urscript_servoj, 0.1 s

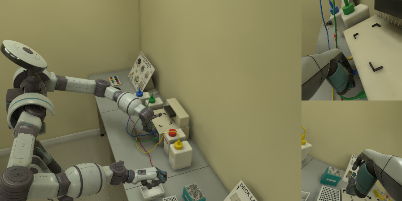R joints 70 101 -82 116 -4 -29 101, 588 -644 244, 52 -14 -84, 81 -21 54, 16, tips 24 33 133, 26 84 135, 8 54 93. L joints 78 10 -83 73 53 -106 158, 734 -48 51, 13 -22 -97, 7 -97 23, 0, tips 23 -46 133, 27 -68 136, 9 -54 86. Torso joints 549. Base. Camera 250 -1488 1394, 27 78 -56, 95 -33 0
servoj([1.2142, 1.7568, -1.4273, 2.0175, -0.0710, -0.5114, 1.7570]) # right
rq_move(221) # right
set_thumb([0.024, 0.033, 0.133]) # right
set_index([0.026, 0.084, 0.135]) # right
set_middle([0.008, 0.054, 0.093]) # right
servoj([1.3673, 0.1783, -1.4412, 1.2794, 0.9292, -1.8502, 2.7520]) # left
rq_move(255) # left
set_thumb([0.023, -0.046, 0.133]) # left
set_index([0.027, -0.068, 0.136]) # left
set_middle([0.009, -0.054, 0.086]) # left
set_torso([0.549])
set_base([0.000, 0.000, 0.0000])

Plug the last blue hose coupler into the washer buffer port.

set_index([0.025, 0.084, 0.135]) # right
servoj([1.3644, 0.1828, -1.4381, 1.2885, 0.9273, -1.8541, 2.7567]) # left
set_thumb([0.025, -0.055, 0.128]) # left
set_index([0.029, -0.057, 0.130]) # left
set_middle([0.009, -0.054, 0.084]) # left
set_base([0.000, 0.000, 0.0001])
